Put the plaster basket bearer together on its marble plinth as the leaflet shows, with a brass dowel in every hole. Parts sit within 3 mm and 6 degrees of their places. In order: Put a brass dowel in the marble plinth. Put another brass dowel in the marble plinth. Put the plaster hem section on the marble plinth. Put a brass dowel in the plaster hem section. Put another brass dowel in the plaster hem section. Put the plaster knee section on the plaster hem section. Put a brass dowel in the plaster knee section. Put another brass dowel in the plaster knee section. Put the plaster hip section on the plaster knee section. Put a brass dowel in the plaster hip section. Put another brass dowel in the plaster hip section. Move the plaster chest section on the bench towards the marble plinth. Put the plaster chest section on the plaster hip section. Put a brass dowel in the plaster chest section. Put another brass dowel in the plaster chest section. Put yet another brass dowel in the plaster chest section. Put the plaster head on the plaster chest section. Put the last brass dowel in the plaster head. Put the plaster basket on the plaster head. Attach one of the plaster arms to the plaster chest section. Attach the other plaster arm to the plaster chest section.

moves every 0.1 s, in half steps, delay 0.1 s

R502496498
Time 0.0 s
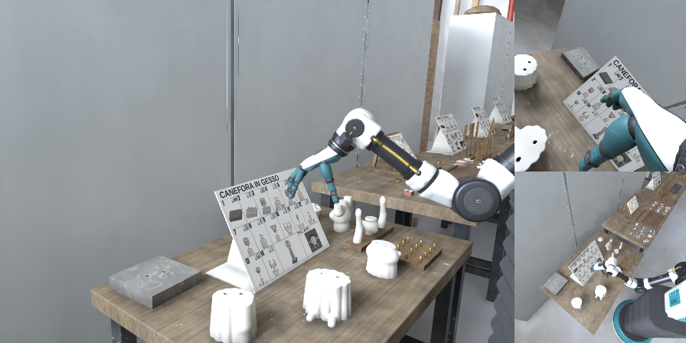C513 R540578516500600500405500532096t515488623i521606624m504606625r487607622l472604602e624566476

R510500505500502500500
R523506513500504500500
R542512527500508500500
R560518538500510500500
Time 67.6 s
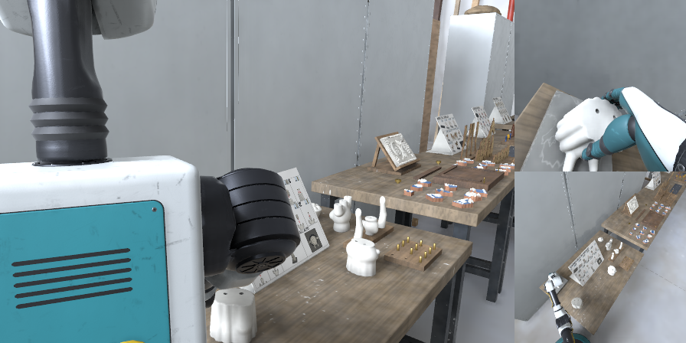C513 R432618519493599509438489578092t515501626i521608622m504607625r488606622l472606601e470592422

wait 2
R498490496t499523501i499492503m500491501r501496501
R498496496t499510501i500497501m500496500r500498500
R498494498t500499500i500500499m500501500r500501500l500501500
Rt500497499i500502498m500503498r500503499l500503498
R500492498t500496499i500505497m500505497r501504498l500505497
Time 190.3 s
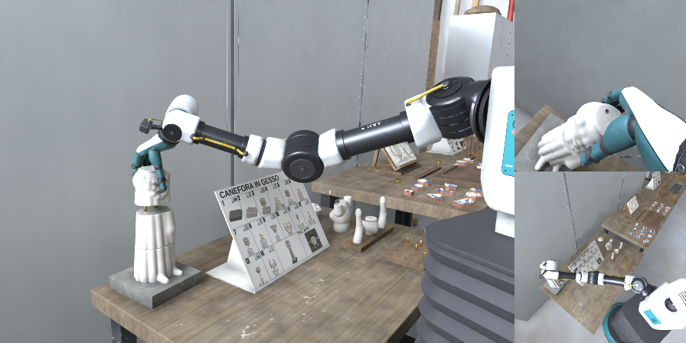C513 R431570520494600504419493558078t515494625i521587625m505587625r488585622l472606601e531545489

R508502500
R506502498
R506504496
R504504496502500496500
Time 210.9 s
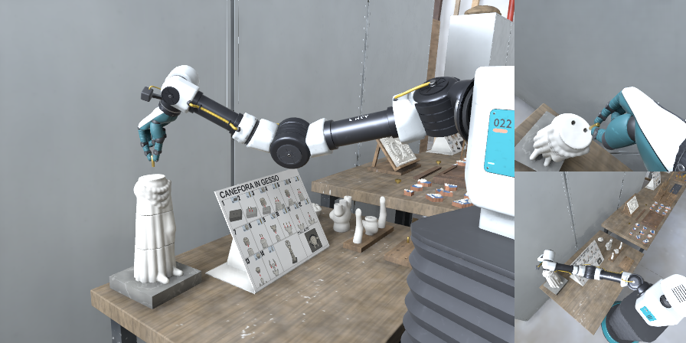C513 R432555526501600499417501556000t515537624i516555625m506545563r490543556l478541551e524539497

hold
hold
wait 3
R506496498
hold
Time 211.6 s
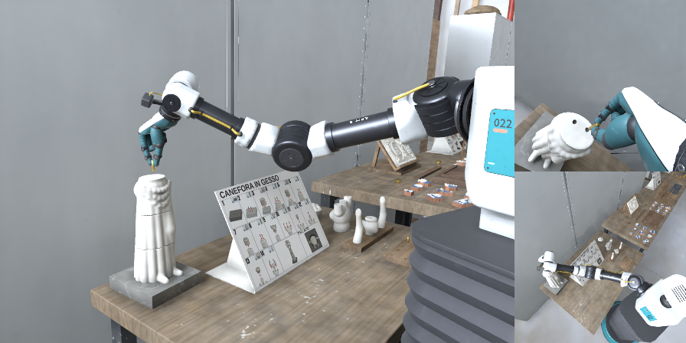C513 R432558527500600500417500556000t515537624i516555625m506545563r490543556l478541551e525541498

hold
hold
R506498498500500502500
R506502496502500506500
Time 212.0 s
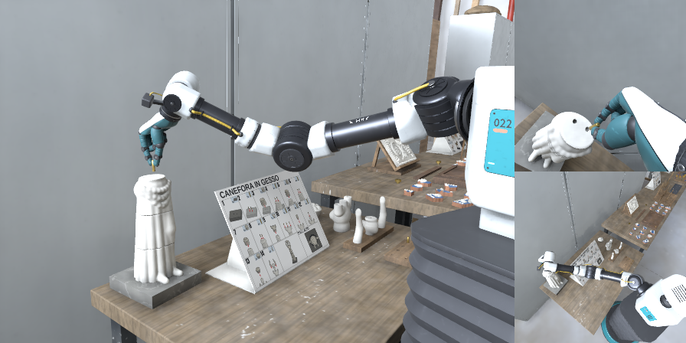C513 R432558526500600500417500556000t515537624i516555625m506545563r490543556l478541551e526541499

R508506496504500508500
R506506496
R506508498500500502500
R504508498
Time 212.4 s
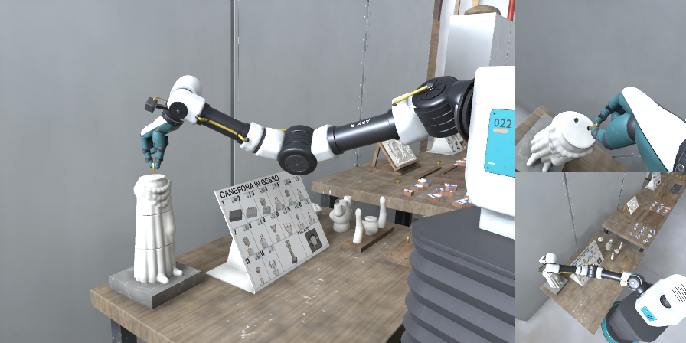C513 R433559526496600501417496556000t515537624i516555625m506545563r490543556l478541551e529544502

R504508498
R504508498
R504508498
R504508500
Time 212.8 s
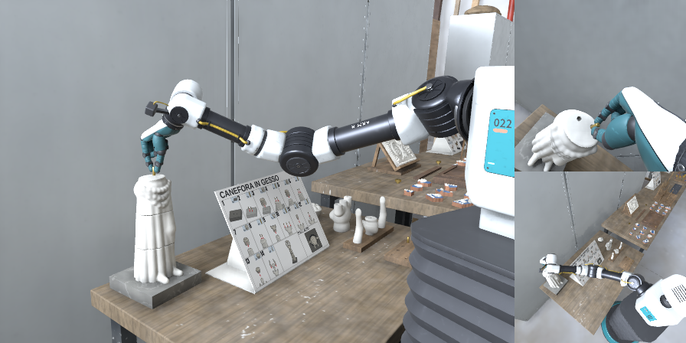C513 R433562526496600501417496556000t515537624i516555625m506545563r490543556l478541551e530545503

R504508500
R504508498
R504496498
hold
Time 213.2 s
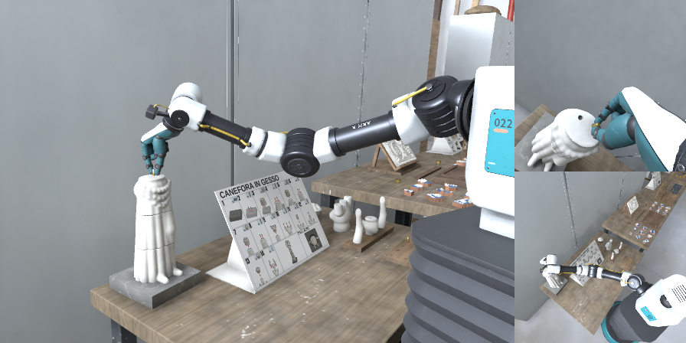C513 R433564526496600501417496556000t515537624i516555625m506545563r490543556l478541551e530546503

hold
hold
hold
hold
R504494498i501492497
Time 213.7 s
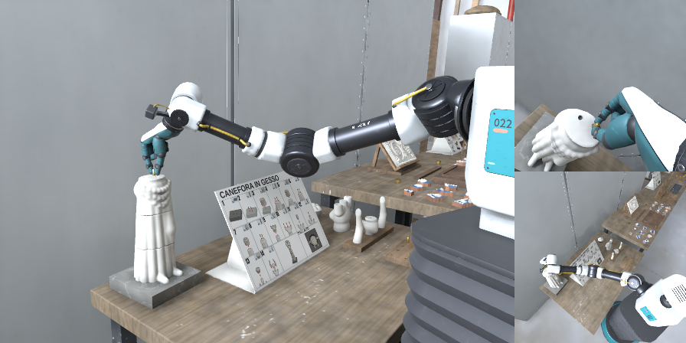C513 R433564526496600501417496556000t515537624i516555625m506545563r490543556l478541551e530546503

Rt501503499i501497499
R504492498t500499500i500501500
R504488498t500497500i500503500
R504468498t500496500i499504500
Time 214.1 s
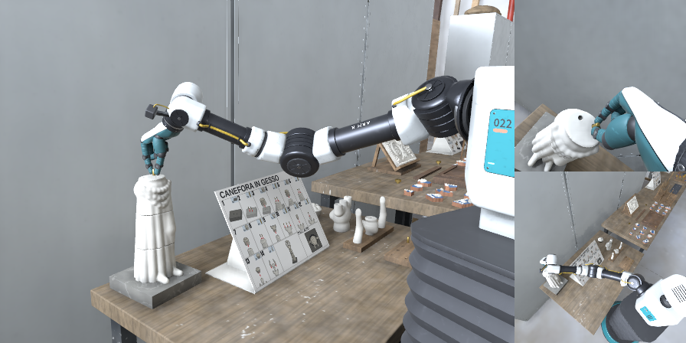C513 R433563526496600501417496556000t515537624i516556625m506545563r490543556l478541551e530546503

R504450496t500491500i499510500m500500502r500499502l500499502
R509446487502500500500t500493500i499508500m500501504r500500504l500499503
R516456473502502500500m500499505r500499504l501497504
R529472450m500499508r500497504l501499505
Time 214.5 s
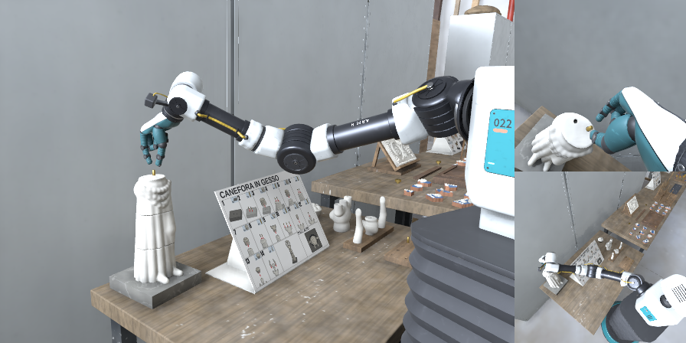C513 R433556525496600501418496556011t515529624i515565625m506545565r490542558l478541553e528543502

R540482432r500497504
R546488429498498500500m500500505r500498504l500500503
R544490441r500500502
R528494464r500500502l500500502
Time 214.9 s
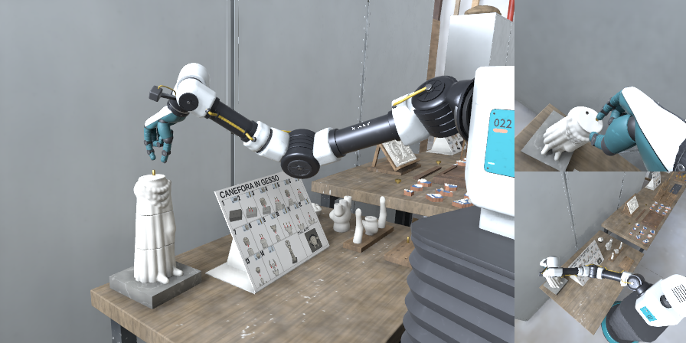C513 R439552513496600502418495557013t515528624i515566625m507544573r490539563l478539558e531547504

hold
hold
Rr500501501
R504496498
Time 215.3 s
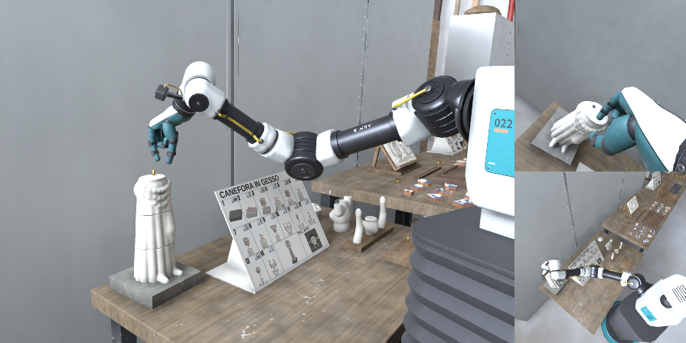C513 R443552509496600501418496557013t515527624i515566625m507544574r490539565l478539560e532548505

hold
hold
hold
hold
R502494500
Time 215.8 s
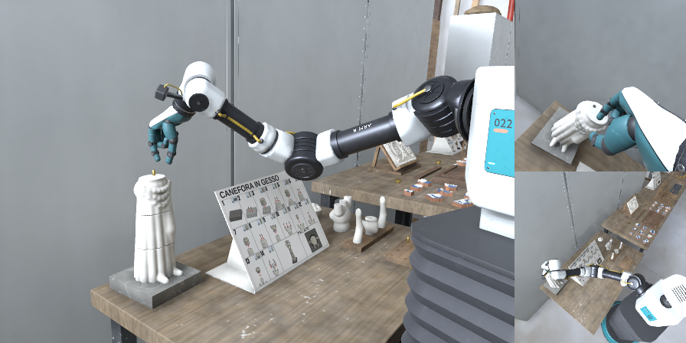C513 R443552509496600501418496556013t515527624i515566625m507544574r490540566l478539560e532548505

hold
R502494500
hold
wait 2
B498500498
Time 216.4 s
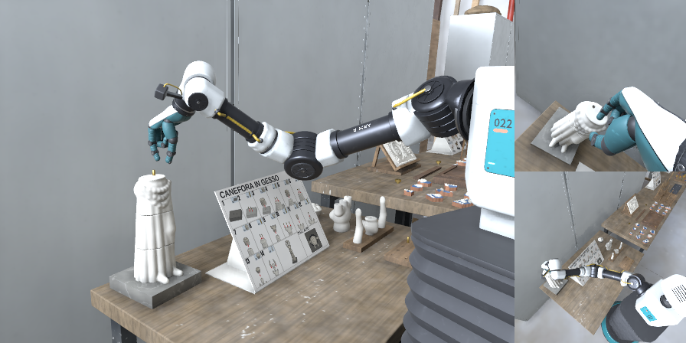C513 R443551509496600501418496556013t515527624i515566625m507544574r490540566l478539560e532548505

B494501490
B487501480
B480502469
B474503459
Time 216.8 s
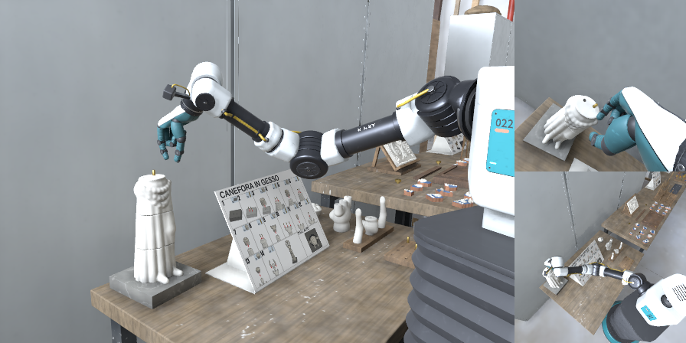C513 R449552518496600502420496560013t515527624i515566625m507544574r490540566l478539560e537548509

B468505450
B463506442
B459506435
B456506431
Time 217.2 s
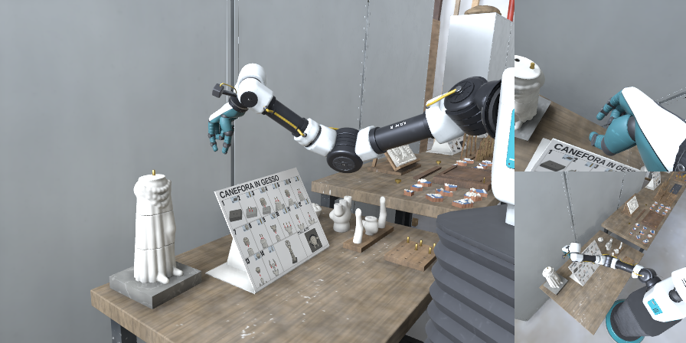C513 R481551550496600502431496572013t515527624i515566625m507544574r490540566l478539560e564548526

B453507426
B451508423
B450508422
B450508421
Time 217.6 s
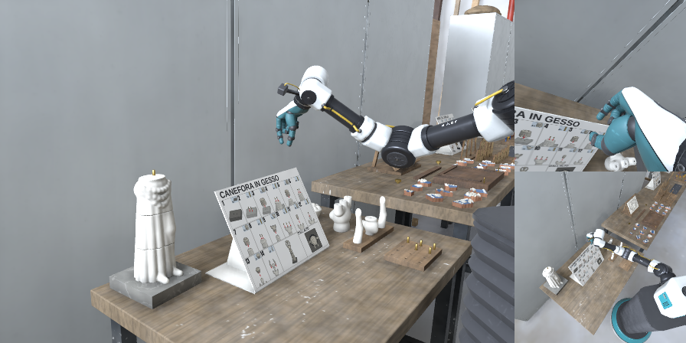C513 R532552587497600503449496586013t515527624i515566625m507544574r490540566l478539560e606548544

B453508425
B454508428
B457507432
B461506438
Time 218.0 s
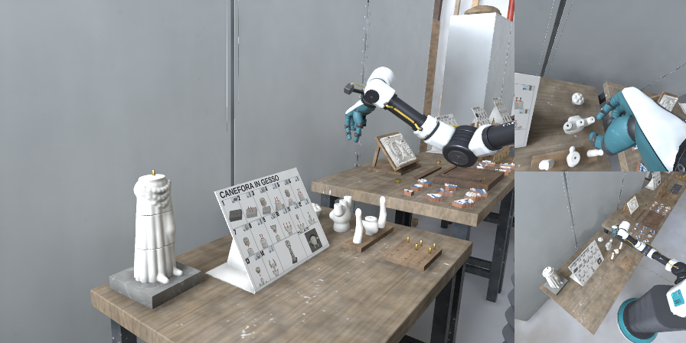C513 R591551610497600503470496595013t515527624i515566625m507544574r490540566l478539560e654548551

B465505444
B470504453
B476503463
B483502473
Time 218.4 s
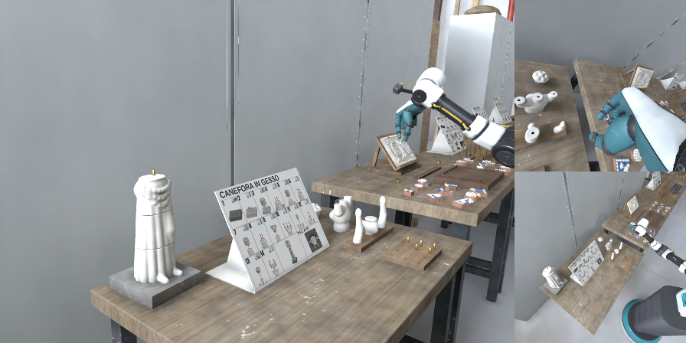C513 R631551617498600504484496599013t515527624i515566625m507544574r490540566l478539560e689548550

B490501484
hold
hold
hold
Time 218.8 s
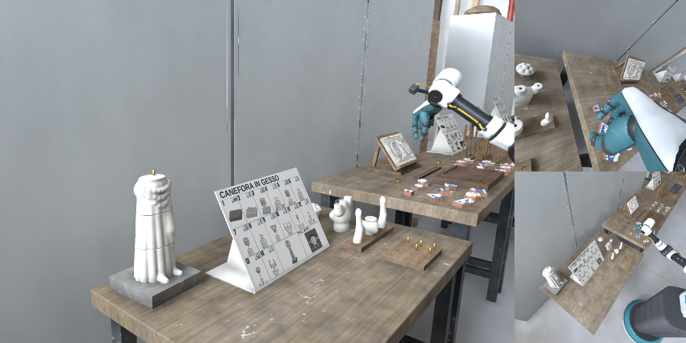C513 R646551619498600504489496599013t515527624i515566625m507544574r490540566l478539560e700548548

hold
hold
R502498494
R495518488500494500500
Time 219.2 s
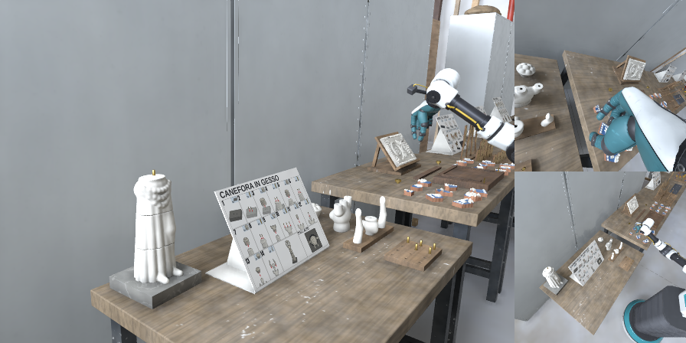C513 R645551619498600504489496599013t515527624i515566625m507544574r490540566l478539560e700548548

R487544481498488498500
R482570471496484496500
R476588460496480496500
R477602451496474496500
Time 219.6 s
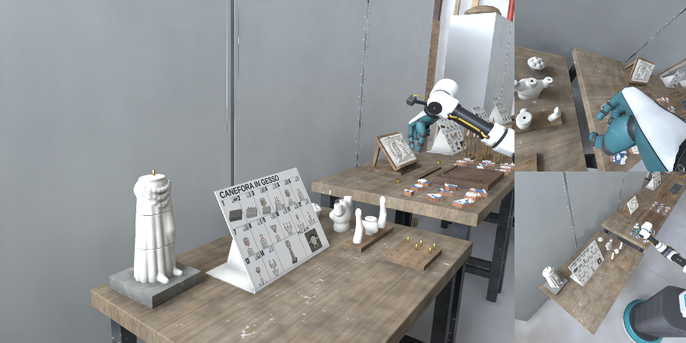C513 R643560616500600502482498598013t515527624i515566625m507544574r490540566l478539560e704551547

R479608447498472496500
R481610443498470498500
R484610441498470500500
R490608441498470500500
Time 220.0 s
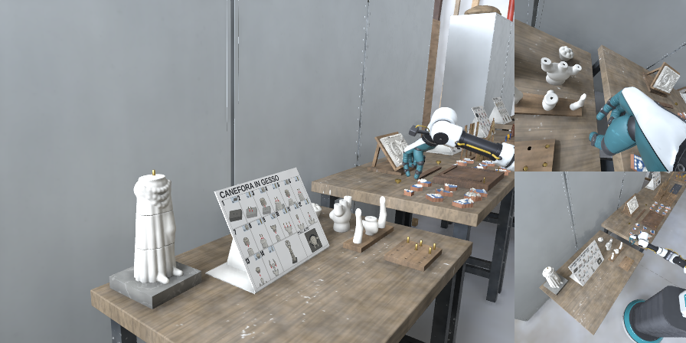C513 R638585604503600501461500592013t515527624i515566625m507544574r490540566l478539560e712560542

R494610440498470500500
R498610438498470502500
R500608436498470502500
R502602434500472504500
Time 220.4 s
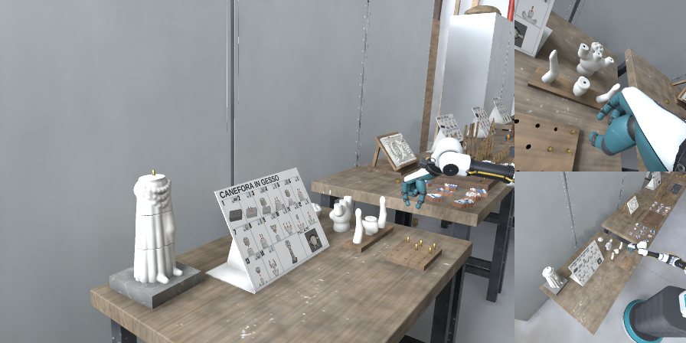C513 R637609592502600500443501582013t515527624i515566625m507544574r490540566l478539560e720568535

R506598436500474504500
R505586450500480504500
R504574468500486502500
R501562482
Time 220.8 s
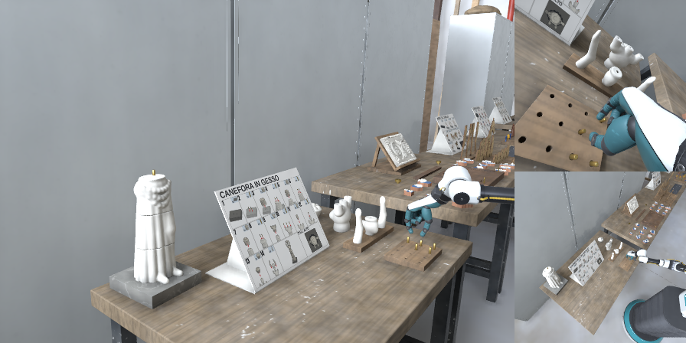C513 R637628581500600500430500571013t515527624i515566625m507544574r490540566l478539560e726577526

R500548492
R500526498
hold
hold
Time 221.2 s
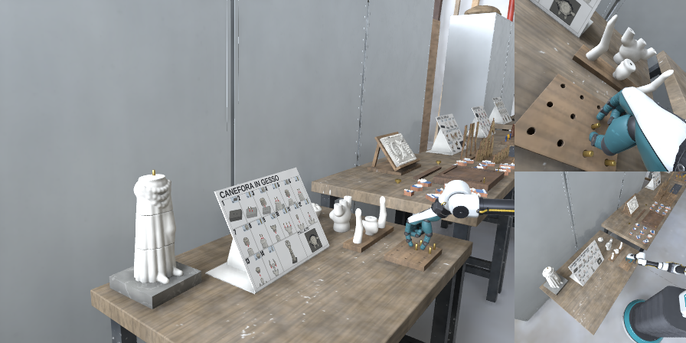C513 R638637579500600500428500570013t515527624i515566625m507544574r490540566l478539560e724581520

hold
Rt500504500i500495500
R498496500
Rt500504500i500495500
Rt500504500i500495500
Ri500495500
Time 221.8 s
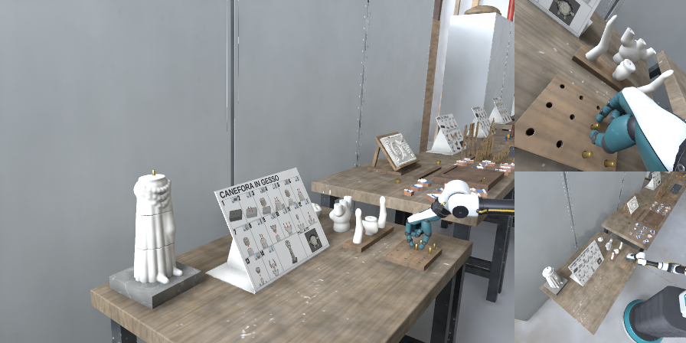C513 R637637580500600500428500570007t515531624i515562625m507544574r490540566l478539560e723581520

Rt500504500i500495500
Rt500504500i501495500
Rt500504500i501495500
Rt500501500
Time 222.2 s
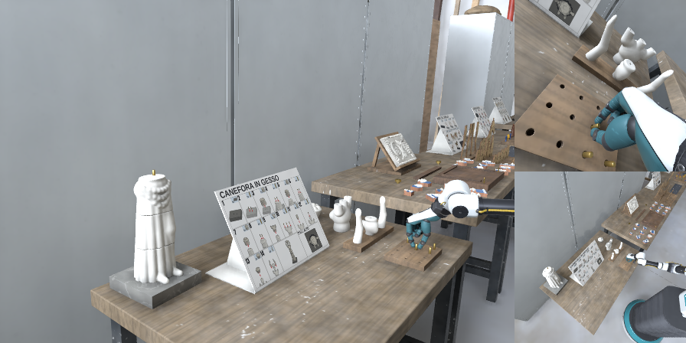C513 R637637580500600500428500570001t515535624i516557626m507544574r490540566l478539560e723581520

Rt501504499i501495498l501500499
Rt501508497i501491496m500500497r500500497l501500497
Rt501511496i501491496
Rt501511497i501490497m500500497r500500497
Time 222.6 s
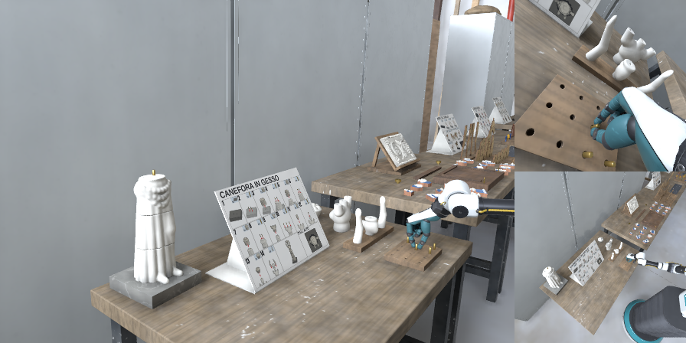C513 R637637580500600500428500570000t515536624i516554626m507544573r490540565l479539559e724581520

Rm500500497r500500497l501500498
R500494498i502489496m500500497l501500498
R500482498m500500497r500500497l500500498
R500466498m500500497r500500497l500500498
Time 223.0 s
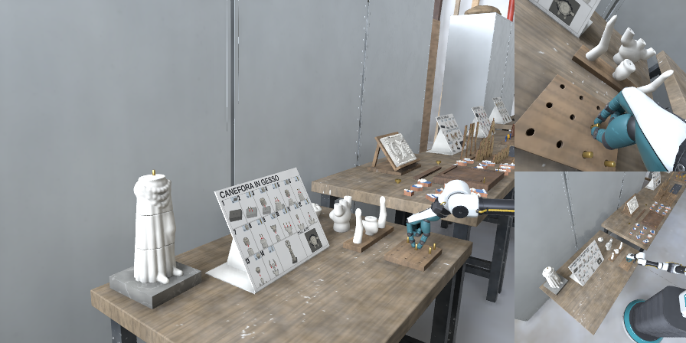C513 R637637579500600500428500570000t514537624i516555626m507544569r490540561l479539556e724581520

R496448494
R491436489500502500500i501491497m500500497r500501497l500501498
R485416479498504498500
R480400471498506498500
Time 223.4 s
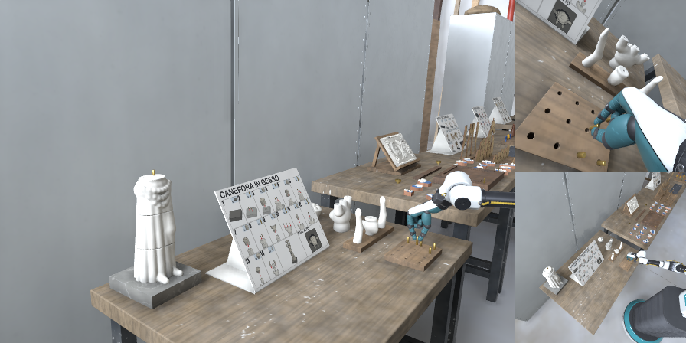C513 R637630579500600500429500570000t514536624i516554625m507544566r490540559l479540554e726578524

R478388467500506500500t503510496i502490496m500501498r499501499l500501499
R480392465500508500500
R486410469500506500500
R491432475500504500500r500501499l500501499
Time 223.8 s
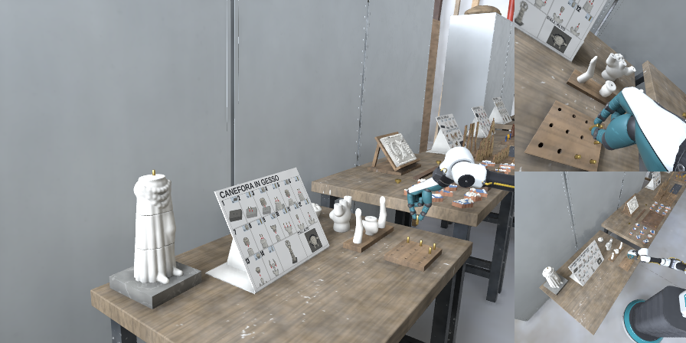C513 R633607572500600500432500574000t514536624i517554625m507545563r490541557l478541552e725574529

R495460486
hold
hold
hold
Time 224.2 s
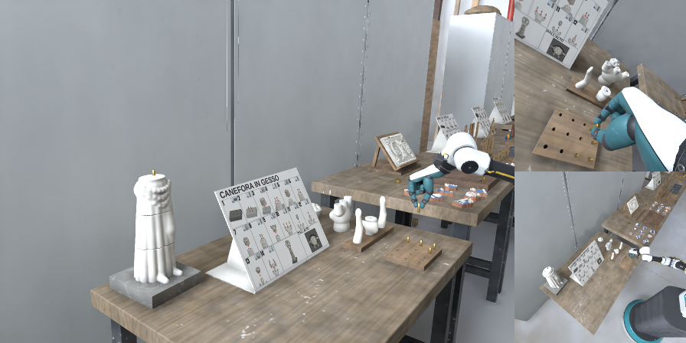C513 R632598569500600500434500575000t515536624i517554625m507545563r490542556l478542551e723573531

hold
hold
R498498498
hold
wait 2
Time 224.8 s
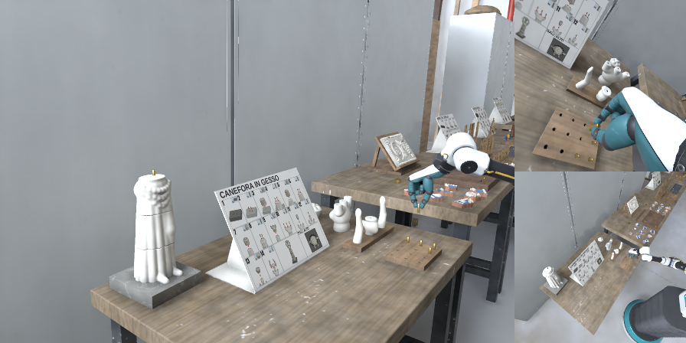C513 R632599569500600500434500575000t515536624i517554625m507545563r490542556l478542551e723573531

B502500502
Rt503510498i501491497r500501500 B506500509
B512499520
B519499531
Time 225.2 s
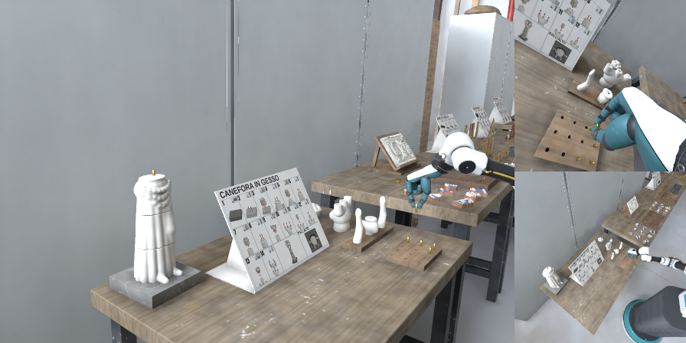C513 R628598568500600500432500573000t515536624i517554625m507545563r490543556l478542551e721573531

B525499541
B531499550
B536499557
B540499563
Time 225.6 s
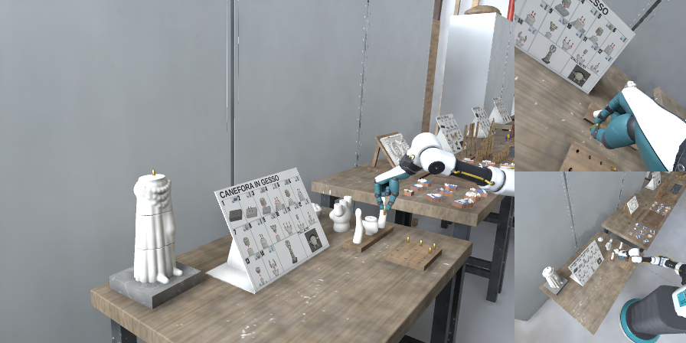C513 R598599562500600500423500564000t515537624i516555626m507545563r490543556l478542551e698573536

B543499570
B546500575
R496498498 B547500577
B548500577
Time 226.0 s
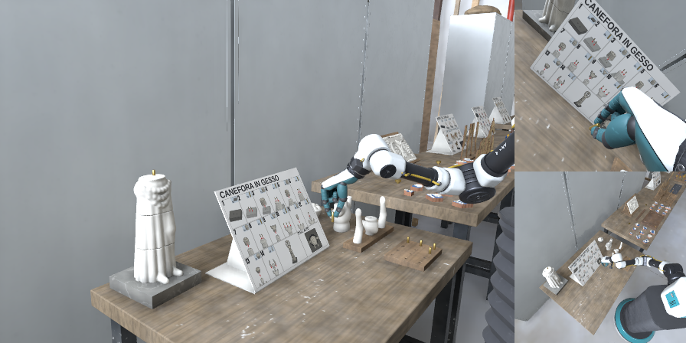C513 R553599542500600500411500545000t515537624i516555626m507545563r490543556l478542551e658573539

B549500578
B547500576
B545499574
B543499570
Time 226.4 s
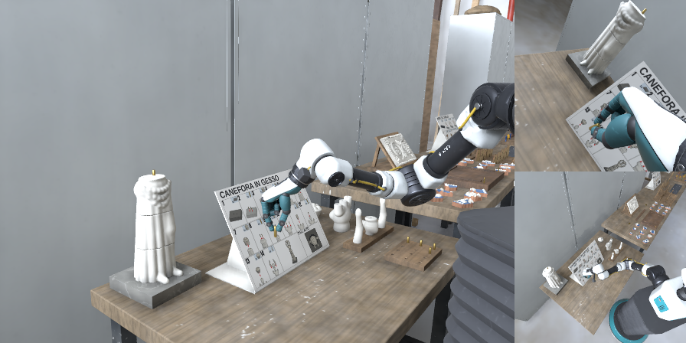C513 R515599515500600500403500526000t515537624i516555626m507545563r490543556l478542551e613573532

B539499564
B534499556
B529499547
B524499537
